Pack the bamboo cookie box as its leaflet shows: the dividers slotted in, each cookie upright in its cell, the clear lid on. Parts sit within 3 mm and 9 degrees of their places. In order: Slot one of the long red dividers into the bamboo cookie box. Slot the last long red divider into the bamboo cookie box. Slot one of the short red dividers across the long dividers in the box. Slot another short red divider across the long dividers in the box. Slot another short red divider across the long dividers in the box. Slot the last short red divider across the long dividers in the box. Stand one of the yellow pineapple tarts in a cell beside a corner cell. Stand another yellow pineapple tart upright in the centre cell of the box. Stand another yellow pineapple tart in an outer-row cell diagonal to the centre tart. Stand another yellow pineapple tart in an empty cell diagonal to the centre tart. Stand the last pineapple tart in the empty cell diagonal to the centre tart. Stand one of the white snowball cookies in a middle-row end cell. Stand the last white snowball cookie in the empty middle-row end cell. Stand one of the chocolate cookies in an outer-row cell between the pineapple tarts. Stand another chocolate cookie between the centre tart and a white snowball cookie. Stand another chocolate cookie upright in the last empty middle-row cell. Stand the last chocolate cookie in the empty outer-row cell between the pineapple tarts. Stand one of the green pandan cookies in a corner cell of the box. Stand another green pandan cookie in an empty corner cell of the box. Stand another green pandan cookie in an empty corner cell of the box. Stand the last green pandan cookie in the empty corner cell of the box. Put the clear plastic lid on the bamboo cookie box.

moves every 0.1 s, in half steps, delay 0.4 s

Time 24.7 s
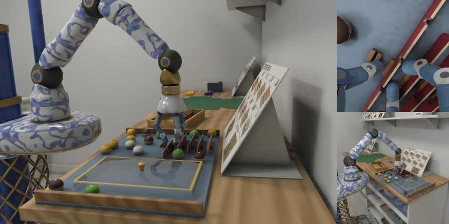C511 R504569483501600499598499479029t500477647i520511646m481511646e444456509

hold
Rt500505500i496498500m504498500
Rt500505500i496498500m504498500
Rt500505500i496498500m504498500
Rt500505500i496497500m504498500
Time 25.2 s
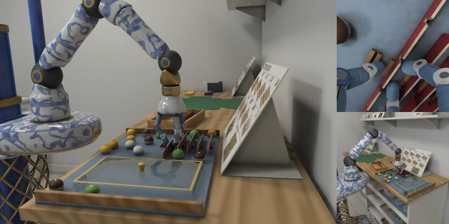C511 R504569483501600499598499479023t500481647i517510647m483510647e445456509

Rt500505500i500499500m501500500
Rt500505500i500500499m500500499
Rt500505500i500500499m500500499
Rt500504498i493496497m507496497
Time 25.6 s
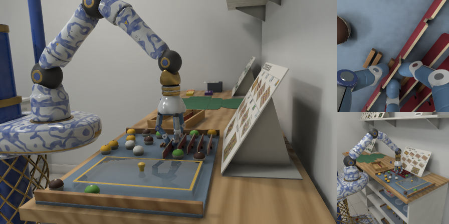C511 R504569483501600499598498479015t500487647i515508647m486508647e444456509

Rt500513492i481489489m519489489
Rt500522485i470483479m530483479
Rt500525482i467481474m533481474
hold
hold
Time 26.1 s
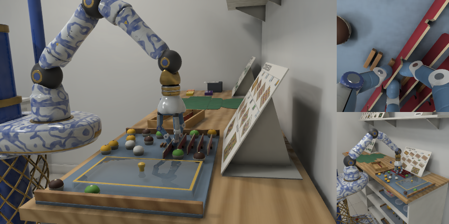C511 R504569483501600499598498479013t500490647i515508647m486508647e444456509

R500492500
R499484501
R499468501
R500452506
R501438517
R502440531t500522485i477484480m522484480
R503450551
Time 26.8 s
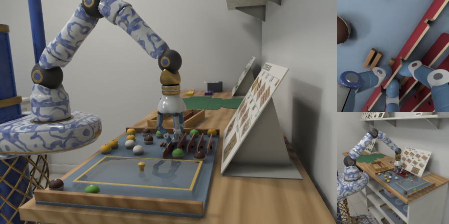C511 R504567483501600499598498479012t500490647i515508647m486508647e443455509

R502456569501502501500
R501468585501504501500
R501482595500506500500
R499494596500506500500
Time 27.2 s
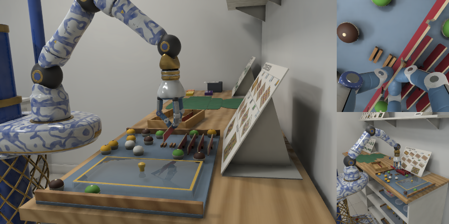C511 R505555490502600499598498479000t500493645i506506643m495506643e438449514

R499498596501506501500
R501496598501506501500
R501496603500506500500
R501496603500506500500
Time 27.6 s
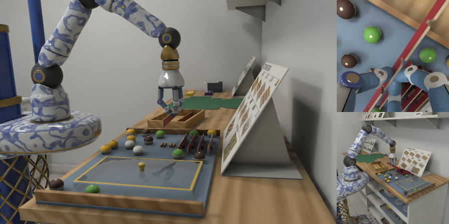C511 R505550508502600498597498475000t500493645i505506643m495506643e435446523

R499498599501506501500
R499500596501506501500
R501500595501506499500
R499498596501506499500
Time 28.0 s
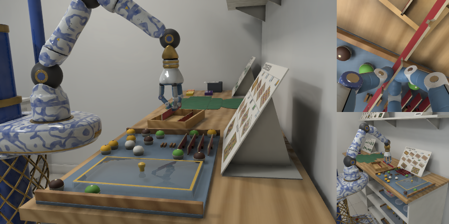C511 R505550530501600498596498471000t500493645i505506643m495506643e434445531

R498498598500506500500
R498498598500506500500
R499500591501506501500
R500508578503504500500
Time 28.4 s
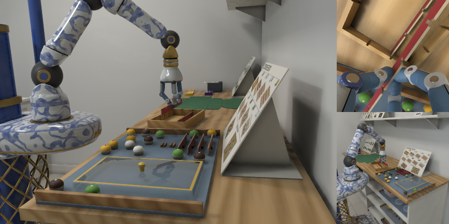C511 R505549550501600498594498466000t500493645i505506643m495506643e435445539

R500520565501504499500
R501526550
R503526535
R501522523
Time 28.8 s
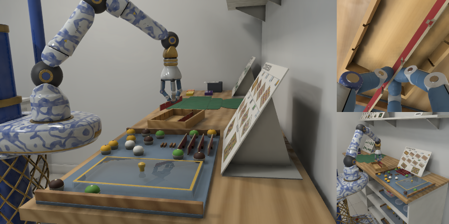C511 R505550569501600499593499463000t500493645i505506643m495506643e436448547

R499514513
hold
hold
R500500500
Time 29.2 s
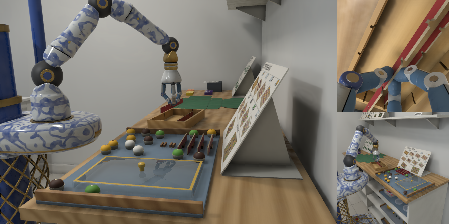C511 R506555577501600498592498461000t500493645i505506643m495506643e439451551

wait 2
R500502500
R499506501
R500510503500500503500
R500512503
R501514501
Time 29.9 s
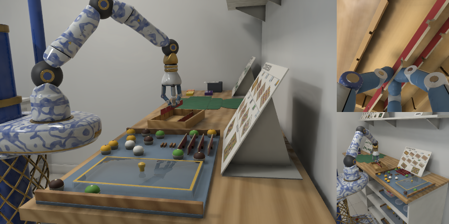C511 R506556578501600499592498462000t500493645i505506643m495506643e439452551

R500514500
R499512499
R499508499
hold
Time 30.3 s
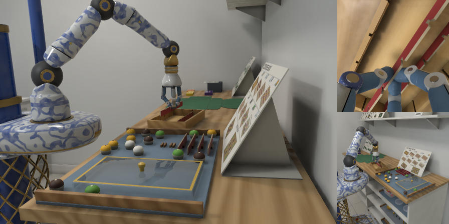C511 R506559578500600499592500462000t500493645i505506643m495506643e441453552

hold
hold
hold
R501500499
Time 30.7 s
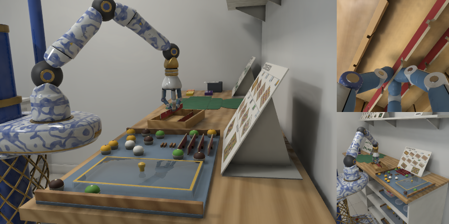C511 R505561578500600499592500462000t500493645i505506643m495506643e441454552

R500502497
R500504497
R500504500
R500504500
R500504500
R500506500
R500508500
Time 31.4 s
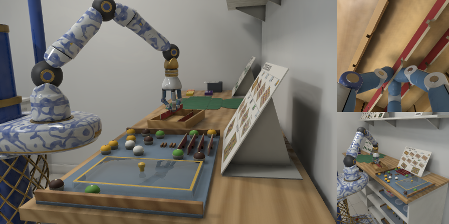C511 R505561578500600499592500462000t500493645i505506643m495506643e442454552

R500508500
R500508500
R500508500
R500508500
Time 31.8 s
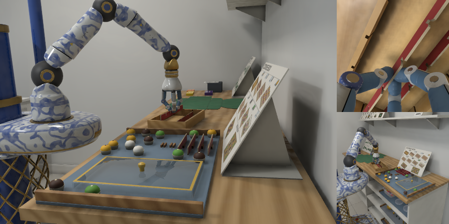C511 R506563578500600499592499462000t500493645i505506643m495506643e442455552

R499510499
R499510499501500499500
R500510500
R500508500
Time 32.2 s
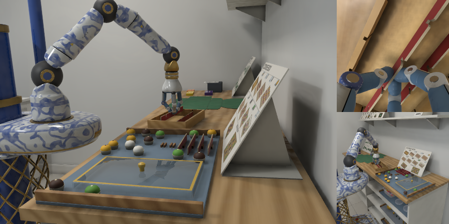C511 R506564578500600499592500462000t500493645i505506643m495506643e443455553

R500508500
R500508500
R500506500
R500506500
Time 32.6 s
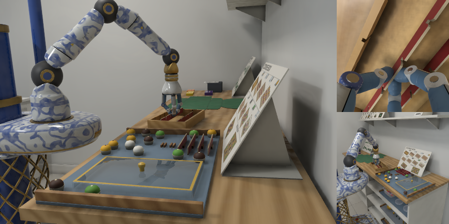C511 R505567578501600499592499461000t500493645i505506643m495506643e443456553

R500506500
R500506500
R500504500
R500504500
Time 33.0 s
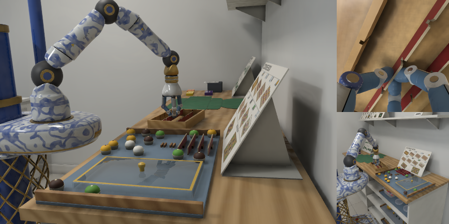C511 R505568578501600499592499462000t500493645i505506643m495506643e444457553

R500506500
hold
hold
hold
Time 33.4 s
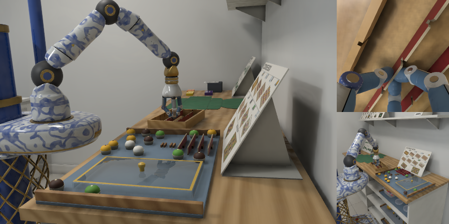C511 R506569578501600499592499461000t500493645i505506643m495506643e444457553

Rt500512493i488491491m512491491
Rt500500499i499500500m501500500
Rt500499500i501500500m499500500
Rt500499500i501501500m499501500
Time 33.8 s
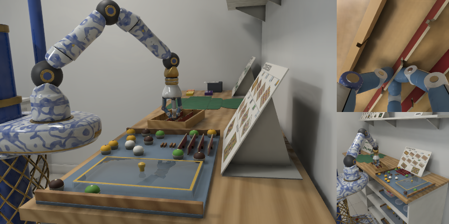C511 R505570578501600499592499462000t500493645i505506643m495506643e445457553

Rt500499499i501501499m499501499
Rt500498500i502501500m498501500
Rt500489500i509504501m491504501
Rt500487501i510503502m490503502
Rt500490501i509503502m491503502
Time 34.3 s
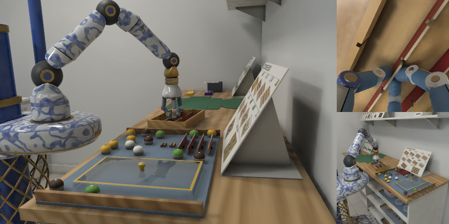C511 R506570578501600499592499462004t500490645i507507644m493507644e445457553

Ri506501502m494501502
hold
hold
R499496499
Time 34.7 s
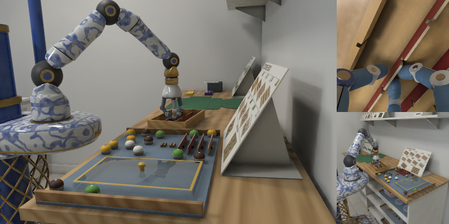C511 R506570578501600499592499462022t500479646i515510645m485510645e445457553

R500492500m499501500
R500486500
R500480500
R499472499
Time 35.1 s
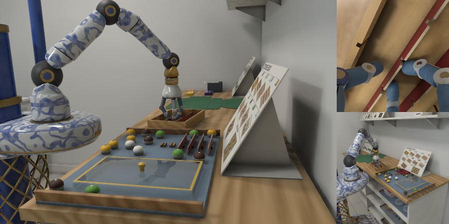C511 R505570578501600499592499462029t500477646i519511646m481511646e445457553

R499468499
R500478500
hold
hold
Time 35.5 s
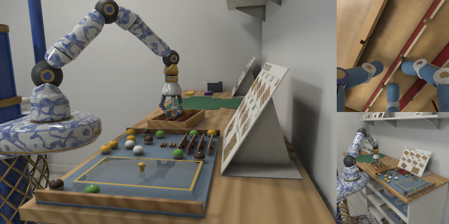C511 R505566578501600499592499462029t500477646i519511646m480512646e443455553

hold
R500494494
R501484487
R502472477
R501462469
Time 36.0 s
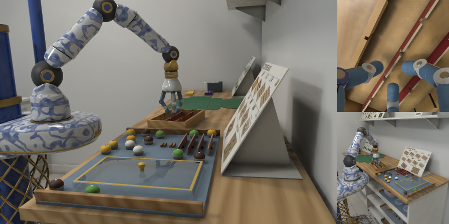C511 R505563578501600499592499462029t500477646i519511646m480512646e442454552

R502458453
R504460436499498501500
R504474420499496501500
R506488413500496500500
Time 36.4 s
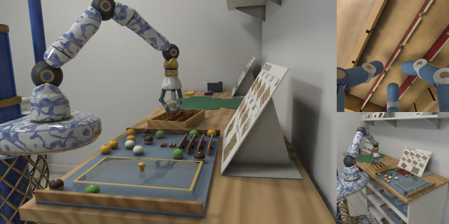C511 R506559575501600499592499462029t500477646i519511646m480512646e440452549

R507496409500496500500
R509498406499494501500
R510498409499494501500
R508500408499494499500
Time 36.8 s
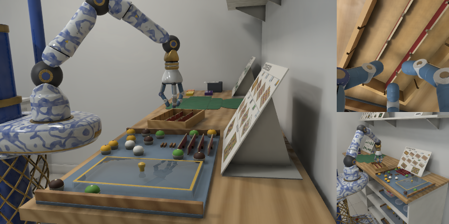C511 R506552561501600499593499463029t500477646i519511646m480512646e437448542

R507500406499494499500
R507498406500494500500
R507498406500496500500
R507500409500496500500
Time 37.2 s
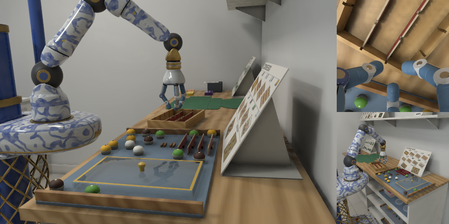C511 R508552542500600499594499467029t500477646i519511646m480512646e438447534

R507502409499494499500
R507504406499494499500
R507502406500494500500
R505500408499496501500
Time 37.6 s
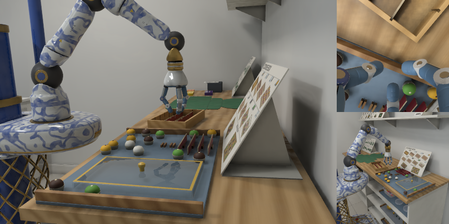C511 R509552522501600499596499471029t500477646i519511646m480512646e439448526

R510500409497496500500
R510504412499494499500
R507522423
R503540438499496499500
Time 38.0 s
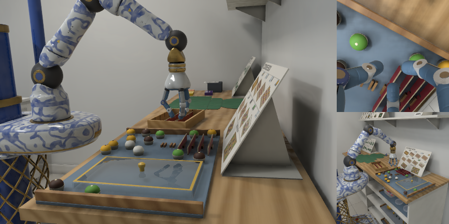C511 R511552502501600500597499475029t500477646i519511646m480512646e441451518

R501550463
R499550486
R500538497e516516501
R500524500
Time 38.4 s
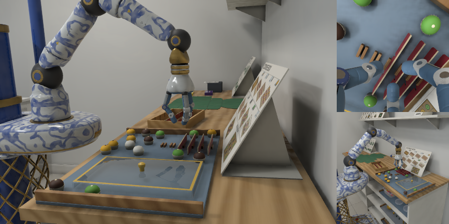C511 R512555485501600499598499478029t500477646i519511646m480512646e444456510

R500510500
hold
hold
hold
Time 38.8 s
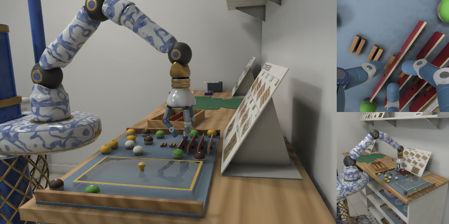C511 R512565482501600499598499479029t500477646i519511646m480512646e447459509

R503504497
R504510496500502500500
R504512498
R503512500
R500510500
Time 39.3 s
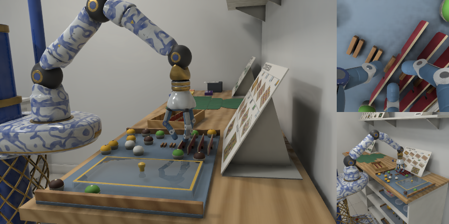C511 R512565482501600498598498479029t500477646i519511646m480512646e448460509

hold
R499502499
hold
hold
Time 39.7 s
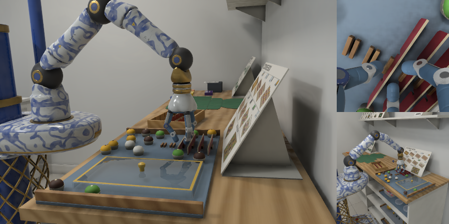C511 R513568481501600498598498478029t500477646i519511646m480512646e449461508

hold
Rt500504500i496498500m503498500
hold
Rt500504500m503498500
Rt500504500i496498500m504498500
Rt500504500i496498500m504498500
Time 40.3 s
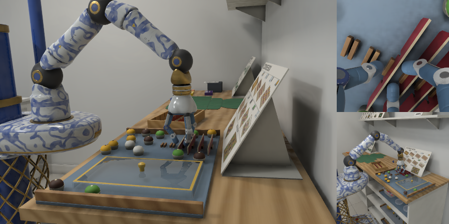C511 R513569481501600498598498478029t500477646i519511646m480512646e449461508

Rt500504500m504498500
Rt500504500i496498500m504497500
Rt500504500i496498500m504497500
Rt500504500i496498500m504497500
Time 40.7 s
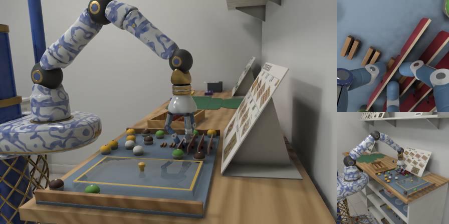C511 R513569481501600498598498478019t500483646i515509646m484509646e449461508

Rt500504500i496497500m504498500
Rt500504500i496497500m504498500
Rt500499500i496497500m500499500
Ri495497500m499500500
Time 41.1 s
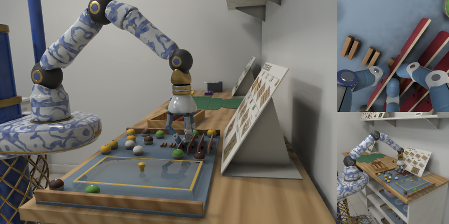C511 R513569481501600498598498478009t500488646i510506647m489506647e449461508

R499500501t500511495i488492492m512492493
R497500500t500521488i478487481m524486482
R497500500t500528482i471483472m531482473
Rt500526483m529483474
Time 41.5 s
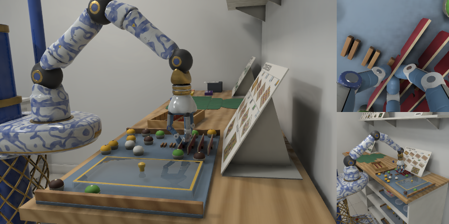C511 R513568481501600498598498478005t500488647i508505648m491505647e449461508

hold
Rt500524484
hold
hold
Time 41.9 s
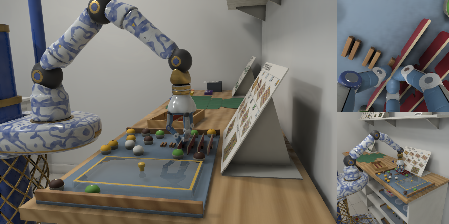C511 R512569481501600498598498478000t500491646i504504646m494504645e449461508

R500492500
R500482500
R500470500
R499460501
R498450514
R496444529501498501500
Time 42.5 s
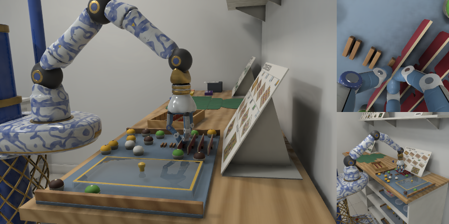C511 R512567481501600498598498478000t500491646i504504646m494504645e448460508

R495442547501490501500
R495448560500482500500
R493466564500472500500
R492482566500466500500
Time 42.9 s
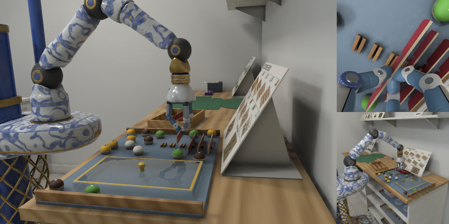C511 R512557484501600499598498479000t500491646i504504646m494504645e444456511

R495494560501464501500
R495496560501462501500
R493498558500462500500
R492498560500462500500
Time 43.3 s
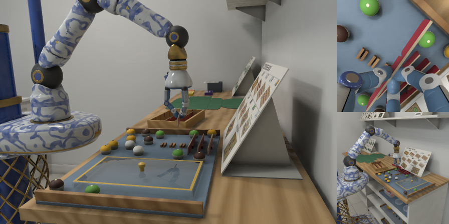C511 R511549497502600499600498497000t500491646i504504646m494504645e439450516

R492498560501462501500
R492498560501464501500
R493498561500464500500
R493498561500462500500
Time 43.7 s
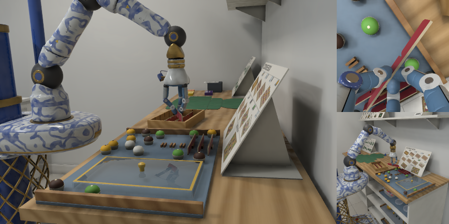C511 R509549510502600499597498524000t500491646i504504646m494504645e437447520

R495500560500462500500
R493500558500462500500
R490502559501462501500
R490502559501462501500
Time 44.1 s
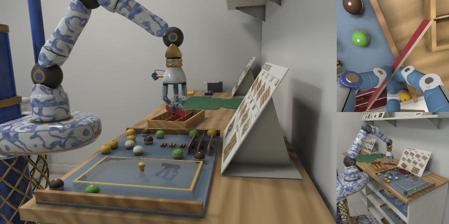C511 R507549523502600500587498550000t500491646i504504646m494504645e436446523

R492500557500464500500
R493498558500464500500
R493498558500464500500
R493500558500464500500
